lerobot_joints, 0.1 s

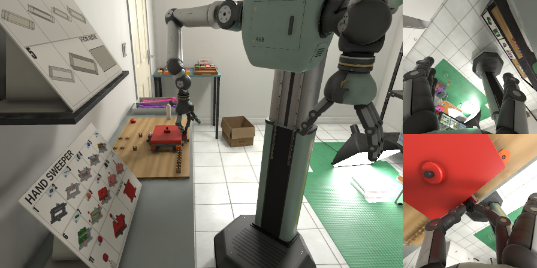R joints 8 92 -63 129 -41 -30 -75, 206 -405 883, 0 -1 -100, -99 -15 1, 13, tips 0 -17 145, 23 103 129, 0 14 146, -23 98 133. L joints -31 133 20 119 -56 23 -125, 454 359 1158, 0 0 -100, 0 -100 0, 126, tips 0 76 145, 23 -74 147, 0 -74 147, -23 -74 147. Torso joints 885. Base. Camera 1032 502 1400, -66 -63 -41, -69 72 0
{"right_j1.pos": 8.0, "right_j2.pos": 91.8, "right_j3.pos": -63.4, "right_j4.pos": 129.0, "right_j5.pos": -41.1, "right_j6.pos": -29.8, "right_j7.pos": -74.6, "right_grip.pos": 10, "right_thumb_x.pos": 0.0, "right_thumb_y.pos": -16.5, "right_thumb_z.pos": 144.9, "right_index_x.pos": 23.0, "right_index_y.pos": 102.8, "right_index_z.pos": 129.0, "right_middle_x.pos": 0.0, "right_middle_y.pos": 14.3, "right_middle_z.pos": 146.0, "right_ring_x.pos": -23.0, "right_ring_y.pos": 97.9, "right_ring_z.pos": 133.2, "left_j1.pos": -30.8, "left_j2.pos": 133.0, "left_j3.pos": 20.3, "left_j4.pos": 118.6, "left_j5.pos": -56.3, "left_j6.pos": 22.9, "left_j7.pos": -125.0, "left_grip.pos": 100, "left_thumb_x.pos": 0.0, "left_thumb_y.pos": 75.7, "left_thumb_z.pos": 144.9, "left_index_x.pos": 23.0, "left_index_y.pos": -74.1, "left_index_z.pos": 146.5, "left_middle_x.pos": 0.0, "left_middle_y.pos": -74.1, "left_middle_z.pos": 146.5, "left_ring_x.pos": -23.0, "left_ring_y.pos": -74.1, "left_ring_z.pos": 146.5, "t1.pos": 884.7, "forward.pos": 0.0, "left.pos": 0.0, "turn_left.pos": 0.0}

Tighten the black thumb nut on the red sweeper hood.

{"right_j1.pos": 7.6, "right_j2.pos": 91.4, "right_j3.pos": -63.4, "right_j4.pos": 128.8, "right_j5.pos": -40.5, "right_j6.pos": -30.2, "right_j7.pos": -46.4, "right_grip.pos": 11, "right_thumb_x.pos": 0.0, "right_thumb_y.pos": -16.8, "right_thumb_z.pos": 145.0, "right_index_x.pos": 23.0, "right_index_y.pos": 102.4, "right_index_z.pos": 128.6, "right_middle_x.pos": 0.0, "right_middle_y.pos": 15.1, "right_middle_z.pos": 147.5, "right_ring_x.pos": -23.0, "right_ring_y.pos": 102.5, "right_ring_z.pos": 128.6, "left_j1.pos": -30.9, "left_j2.pos": 133.1, "left_j3.pos": 20.4, "left_j4.pos": 118.5, "left_j5.pos": -56.3, "left_j6.pos": 23.0, "left_j7.pos": -125.0, "left_grip.pos": 100, "left_thumb_x.pos": 0.0, "left_thumb_y.pos": 75.8, "left_thumb_z.pos": 144.9, "left_index_x.pos": 23.0, "left_index_y.pos": -74.1, "left_index_z.pos": 146.5, "left_middle_x.pos": 0.0, "left_middle_y.pos": -74.1, "left_middle_z.pos": 146.5, "left_ring_x.pos": -23.0, "left_ring_y.pos": -74.1, "left_ring_z.pos": 146.5, "t1.pos": 884.4, "forward.pos": 0.0, "left.pos": -0.1, "turn_left.pos": 0.0}
